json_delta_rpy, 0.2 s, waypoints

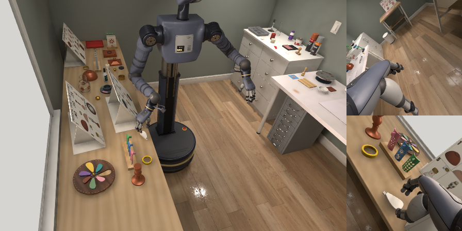R 372 -334 820, 0 0 -100, 43 -90 0, 42, tips 15 18 124, 24 76 125, 6 75 126, -10 40 66, -22 39 60. L 387 381 972, 0 0 -100, -100 0 0, 96, tips 15 12 123, 21 -106 124, 4 -106 125, -13 -107 122, -28 -104 102. Base. Camera 1444 -583 1890, -70 29 -65, 33 94 7

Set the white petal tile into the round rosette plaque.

{"right": {"position": {"x": -1.8, "y": -1.1, "z": -10.1}, "rotation": {"roll": 0.0, "pitch": 0.0, "yaw": -0.5}, "thumb": {"thumb_x": 0.1, "thumb_y": -0.3, "thumb_z": 0.0}, "index": {"index_x": 0.0, "index_y": -0.4, "index_z": 0.0}, "middle": {"middle_x": 0.0, "middle_y": 0.1, "middle_z": 0.0}, "ring": {"ring_x": 0.0, "ring_y": 0.7, "ring_z": -0.9}, "little": {"little_x": 0.8, "little_y": 0.2, "little_z": -0.4}}, "base": {"forward": -0.2, "left": 0.0, "turn_left": 0.0}}
